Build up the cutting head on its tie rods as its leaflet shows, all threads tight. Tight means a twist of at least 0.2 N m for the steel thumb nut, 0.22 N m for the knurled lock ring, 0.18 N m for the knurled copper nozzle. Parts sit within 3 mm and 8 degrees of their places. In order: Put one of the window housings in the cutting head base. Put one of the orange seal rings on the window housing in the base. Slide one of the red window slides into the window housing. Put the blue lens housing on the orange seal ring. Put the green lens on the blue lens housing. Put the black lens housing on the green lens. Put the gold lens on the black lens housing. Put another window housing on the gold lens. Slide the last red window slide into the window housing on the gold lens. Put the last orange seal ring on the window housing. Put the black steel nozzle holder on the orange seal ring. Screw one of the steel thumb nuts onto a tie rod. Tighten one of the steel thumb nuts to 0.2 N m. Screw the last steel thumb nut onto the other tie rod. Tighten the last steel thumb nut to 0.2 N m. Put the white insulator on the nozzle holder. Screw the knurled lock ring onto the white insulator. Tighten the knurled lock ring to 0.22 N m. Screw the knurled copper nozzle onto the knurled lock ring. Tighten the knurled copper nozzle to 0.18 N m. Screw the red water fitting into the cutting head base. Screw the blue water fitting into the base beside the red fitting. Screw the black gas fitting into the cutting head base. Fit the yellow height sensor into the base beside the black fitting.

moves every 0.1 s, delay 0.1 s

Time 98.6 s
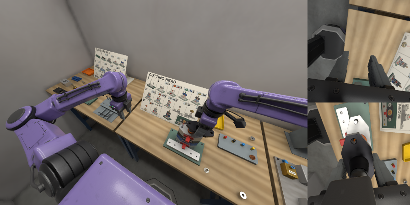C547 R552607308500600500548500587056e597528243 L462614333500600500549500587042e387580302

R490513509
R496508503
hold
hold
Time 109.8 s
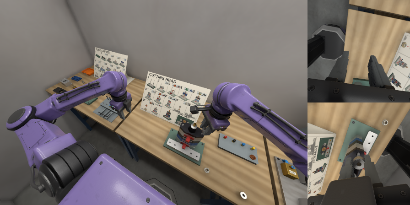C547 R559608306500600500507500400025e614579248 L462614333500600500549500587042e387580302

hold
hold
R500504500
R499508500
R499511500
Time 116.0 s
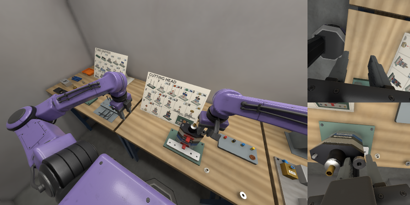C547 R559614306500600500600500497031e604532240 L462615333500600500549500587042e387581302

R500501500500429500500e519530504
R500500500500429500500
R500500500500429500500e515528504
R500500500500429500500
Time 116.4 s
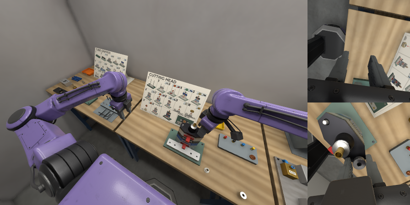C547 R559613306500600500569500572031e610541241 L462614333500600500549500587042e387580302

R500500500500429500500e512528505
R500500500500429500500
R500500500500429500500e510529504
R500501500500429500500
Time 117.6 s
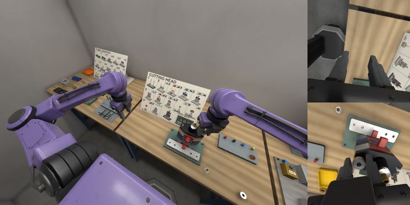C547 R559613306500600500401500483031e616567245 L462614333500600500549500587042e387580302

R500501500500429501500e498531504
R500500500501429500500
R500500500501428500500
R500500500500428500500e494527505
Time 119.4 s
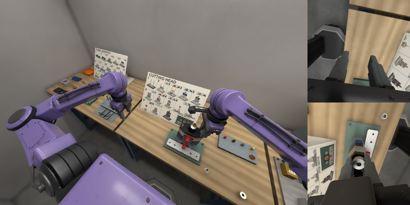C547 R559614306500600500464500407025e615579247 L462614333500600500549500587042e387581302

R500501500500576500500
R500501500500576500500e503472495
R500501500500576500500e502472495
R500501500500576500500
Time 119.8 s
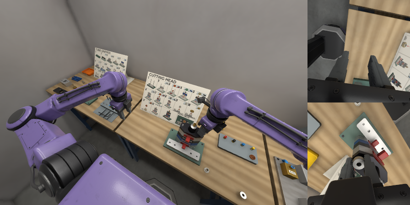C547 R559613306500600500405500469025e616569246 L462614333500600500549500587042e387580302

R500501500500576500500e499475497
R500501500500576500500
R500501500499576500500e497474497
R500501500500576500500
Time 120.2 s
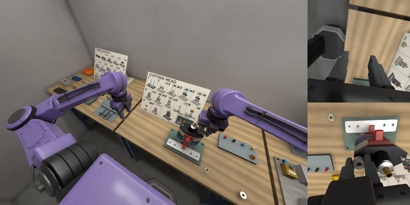C547 R559614306500600500416500554025e616560244 L462614333500600500549500587042e387580302

R500501500500577500500e495473496
R500501500500576500500
R500501500500576500500e493474496
R500501500500576500500
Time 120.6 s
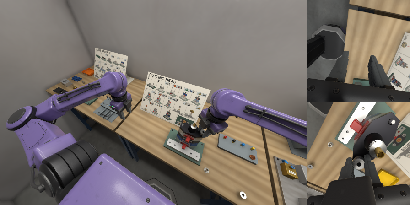C547 R559614306500600500489500599025e614551243 L462614333500600500549500587042e387581302

R500501500500576500500e490474497
R500501500500576500500
R500501500500576500500e487473496
R500501500500576500500
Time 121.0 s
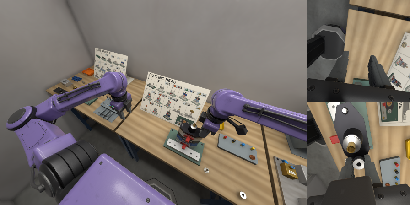C547 R559614306500600500571500571025e610541242 L462615333500600500549500587042e387581302

R500501500500577500500e483472496
R500501500500576500500
R500501500500576500500e478472496
R500501500500576500500
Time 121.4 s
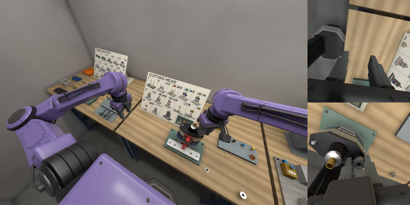C547 R559614306500600500599500490025e603531240 L462614333500600500549500587042e387580302

R500501500500576500500e473473496
R500501500500576500500
R500501500500576500500e468474497
R500501500500576500500
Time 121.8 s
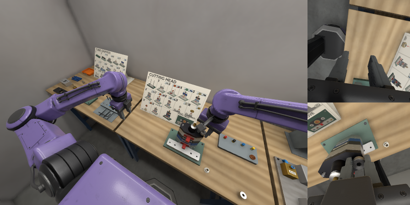C547 R559614306500600500554500416025e593521239 L462614333500600500549500587042e387580302

R500501500500576500500e463476498
R500501500500572500500
R500500500500552499500
hold
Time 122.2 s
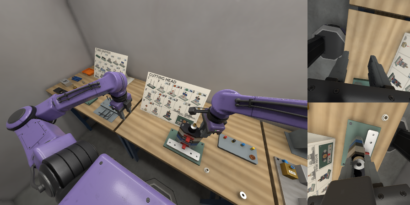C547 R559614306499600500475500403025e581514238 L462614333500600500549500587042e387580302

hold
R500500500500501500500
hold
R500500500500500500510
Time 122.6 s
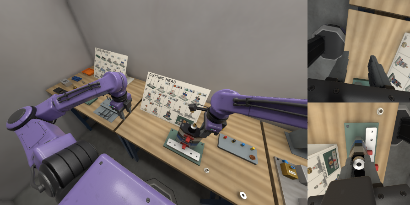C547 R559614306500600500468500405025e579514238 L462614333500600500549500587042e387580302

R500500500500500500506
hold
hold
R500500500500496500500e506503500
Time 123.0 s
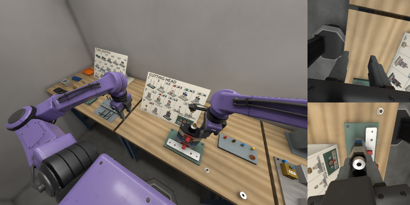C547 R559614306500600500468500405031e579514238 L462614333500600500549500587042e387580302

R500500499500477500500e517508500
R500500499500454500500
R500501499500437500500e535519502
R501500500500430500500
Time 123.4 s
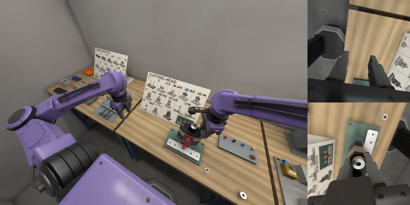C547 R559614306500600500508500400031e586517238 L462614333500600500549500587042e387580302

R501500500500429500500
R500500501500429500500e533526504
R500500500500429500500
R500500500500429500500e530529504
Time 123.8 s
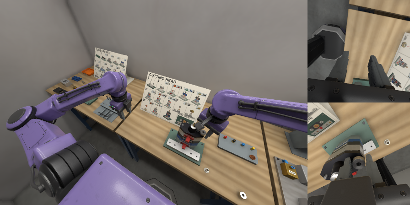C547 R559614306500600500579500439031e598525239 L462614333500600500549500587042e387581302

R501500500500429500500
R500501500500429500500e523529504
R500501500500429500500
R499500500500429500500e519530505
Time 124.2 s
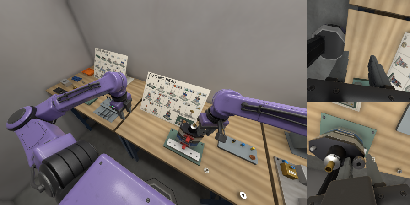C547 R559614306500600500598500518031e606535240 L462614333500600500549500587042e387581302

R500500500500429500500
R500500500500429500500e515529505
R500501500500429500500
R500500500500429500500e511528504
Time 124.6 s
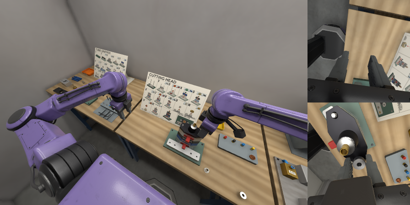C547 R559614306500600500553500585031e611544242 L462614333500600500549500587042e387581302

R500500500500429500500
R500500500500429500500e509528504
R500500500500429500500
R500500499500429500500e507527504
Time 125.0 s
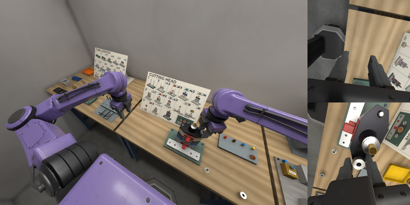C547 R559614306500600500473500596031e614553243 L462614333500600500549500587042e387580302

R500500499501428500500
R500500499501428500500e504527504
R500501500500429500500
R500501500500429500500e502527504
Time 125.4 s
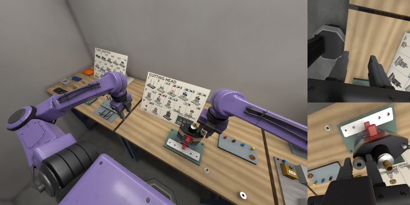C547 R559614306500600500410500544031e616562244 L462614333500600500549500587042e387580302

R500500500500429500500
R500500500500429500500e500529505
R500500500500429500500
R500501500500429500500
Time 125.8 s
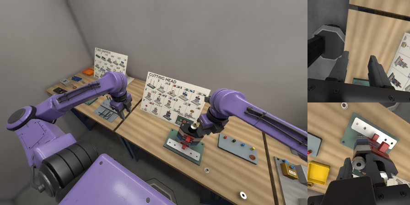C547 R559614306500600500407500463031e616571246 L462615333500600500549500587042e387581302

R500501500500429500500e497526504
R500500500500428500500
R500500500500428500500e495530504
R500500500500432500500
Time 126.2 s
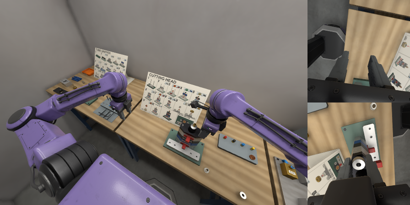C547 R559614306500600500465500406031e615579247 L462614333500600500549500587042e387580302

R500500500500452500500
R500500500500475500500
hold
R500500500500499500482
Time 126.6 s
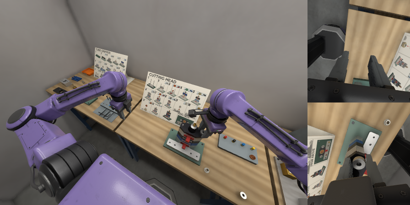C547 R559614306500600500507500400031e614584248 L462614333500600500549500587042e387580302

R500500500
hold
hold
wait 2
R500500500500525500500
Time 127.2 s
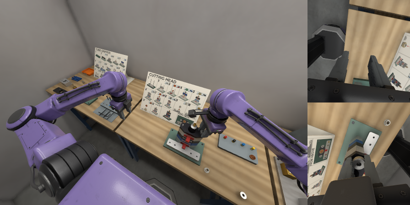C547 R559614306500600500507500400025e614584248 L462614333500600500549500587042e387580302

R500500500500550500500e504482498
R500500500500570500500
R500500499500575500500e505473496
R500500499500576500500
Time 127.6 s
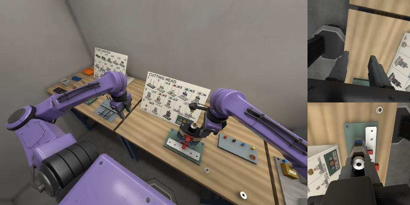C547 R559613306500600500444500417025e615576247 L462614333500600500549500587042e387580302

R500500499500576500500e503471495
R500500499500576500500e501473497
R500500499499576500500
R500500499499576500500e500474496
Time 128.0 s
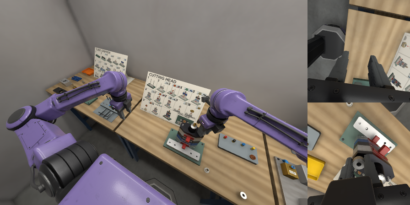C547 R559614306500600501400500491024e616568245 L462614333500600500549500587042e387580302

R500500499499576500500
R500500499500576500500e497473496
R499500499500576500500
R499500499500577500500e495472496
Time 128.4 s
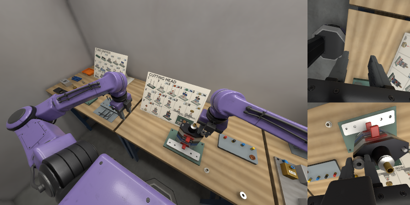C547 R559614306500600500430500572024e615558244 L462614333500600500549500587042e387580302

R499500499499577500500
R499500499499576500500e492473497
R499500499499576500500
R499500499500576500500e490474497
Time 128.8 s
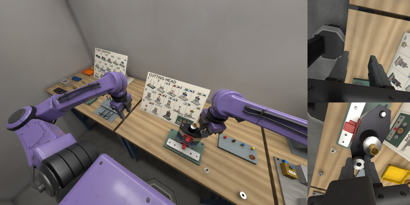C547 R559614306500600500512500599024e613549242 L462614333500600500549500587042e387580302

R499500500500576500500
R499500500500576500500e486473497
R499500500500576500500
R499500500500576500500e482472497
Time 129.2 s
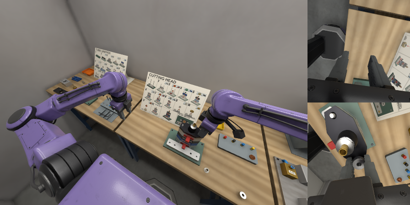C547 R559614306500600500585500553024e608539241 L462614333500600500549500587042e387580302

R499500500500576500500
R499500500500576500500e478472497
R500500500500576500500
R500500500500576500500e473472497
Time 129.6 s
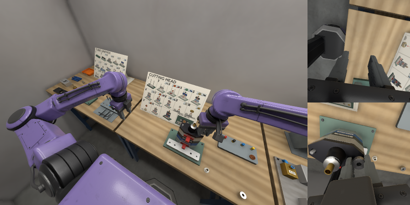C547 R559614306500600500595500468024e601529240 L462614333500600500549500587042e387580302

R500500500500576500500
R500500500500576500500e468474498
R500500500500576500500
R500500500500576500500e463477498
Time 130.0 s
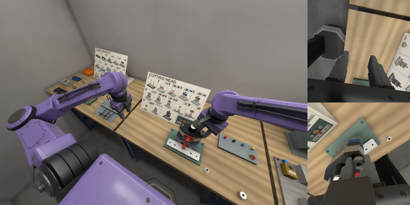C547 R559614306500600500534500406024e591520239 L462614333500600500549500587042e387580302

R500500500500572500500
R501500500500552499500
hold
R501500500500509499500
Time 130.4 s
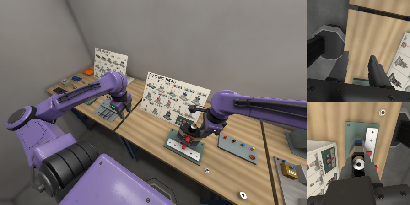C547 R559614306500600500469500405024e580514238 L463614333500600500549500587042e388580302

hold
R500500500500500500500
R500500500500499500510
R500500500500499500507
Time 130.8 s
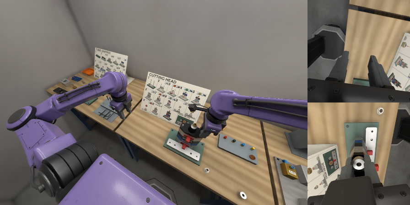C547 R559614306500600500467500405033e580514238 L462614333500600500549500587042e387580302

hold
hold
R500500499500497500500
R500500499500478500500e515507500
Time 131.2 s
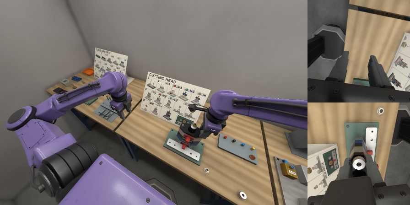C547 R559614306500600500468500405031e580514238 L462614333500600500549500587042e387580302

R500500499500457500500
R501500500500440500500e535519502
R501500500500433500500
R501500500500432500500e535524503
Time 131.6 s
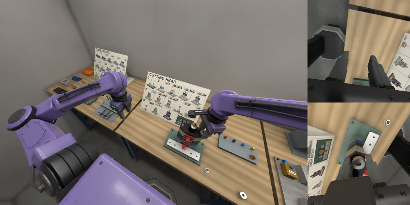C547 R559614306500600500526500403031e589519239 L462614333500600500549500587042e387580302

R500500500500432500500
R500500500500432500500e530527504
R500500500500432500500
R500500500500432500500e525528504
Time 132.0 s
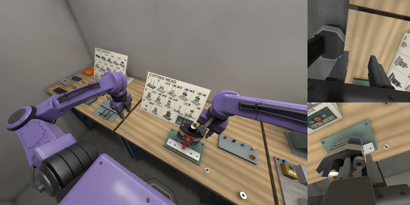C547 R559614306500600500587500451031e600527240 L462614333500600500549500587042e387580302

R500500500500432500500
R500500500500432500500e521528505
R500500500500432500500
R500500500500433500500e517528505
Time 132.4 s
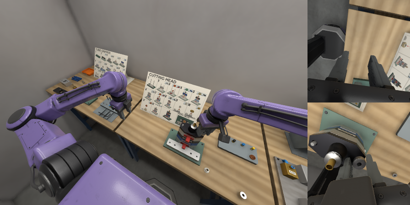C547 R559614306500600500596500528031e607536241 L462614333500600500549500587042e387581302

R500500500500433500500
R500500500500432500500e513528504
R500500500500432500500
R500501500500432500500e510527504
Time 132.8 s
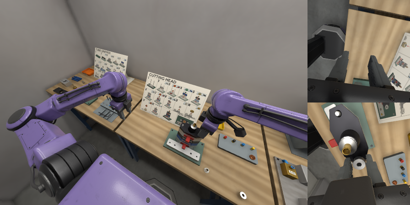C547 R559614306500600500547500588031e612545242 L462614333500600500549500587042e387580302

R500500500500432500500
R500500500500432500500e509526503
R500500499500432500500
R500501499500432500500e507526503
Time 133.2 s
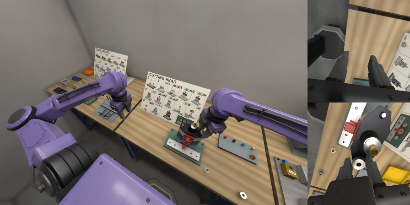C547 R559614306500600499470500595031e614554243 L462614333500600500549500587042e387580302

R500501500501432500500
R500500500501432500500e504527504
R500500500500432500500
R500500500500432500500e502526504
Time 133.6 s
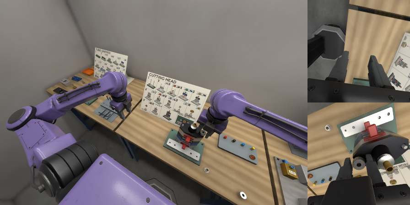C547 R559614306500600500411500545031e616562244 L462614333500600500549500587042e387580302

R500500500500432500500
R500500500500432500500e500526504
R500500500500432500500
R500500500500432500500e498528504
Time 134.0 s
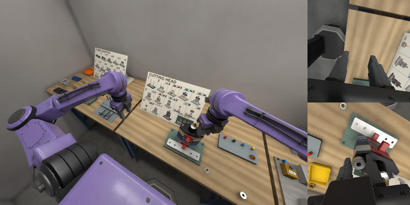C547 R559614306500600500405500467031e616570246 L462614333500600500549500587042e387580302

R500500500500432500500
R500500500500432500500
R500500500500436500500e496525503
R500501500500454500500
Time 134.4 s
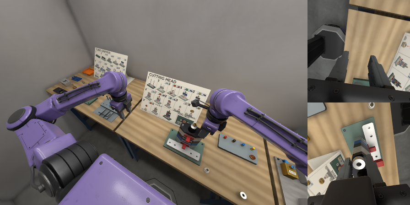C547 R559614306500600500457500410031e615579247 L462614333500600500549500587042e387580302

hold
R500501499500492500500
R500500499500499500481
hold
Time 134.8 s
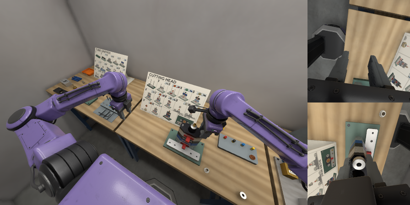C547 R559615306500600500477500403025e614582247 L462615333500600500549500587042e387581302

hold
hold
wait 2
R500499500500525500500
R500499500500550500500
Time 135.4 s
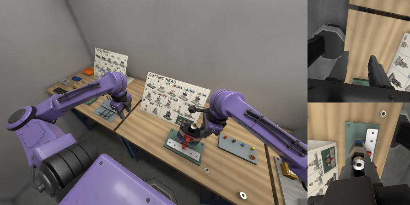C547 R559615306500600500473500404025e615581247 L462614333500600500549500587042e387581302

R500500500500570500500e506472495
R500500499500575500500
R500500499499576500500e502474497
R500500499499577500500
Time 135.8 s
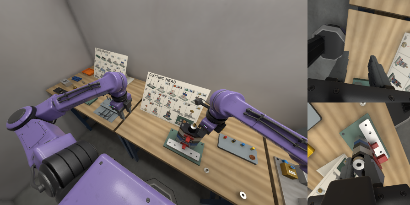C547 R559615306500600500410500456025e616572245 L462615333500600500549500587042e387581302

R500500499499577500500e500472496
R500500499500577500500
R500500499500576500500e498474496
R500500499500576500500
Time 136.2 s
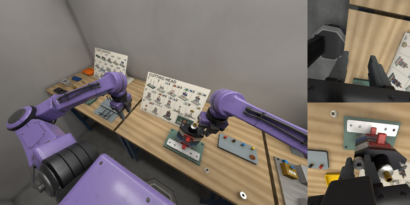C547 R559614306500600500410500543025e616562244 L462614333500600500549500587042e387580302

R499500499500576500500e496475497
R499500499500577500500
R499500499499577500500e493473497
R499500499499577500500
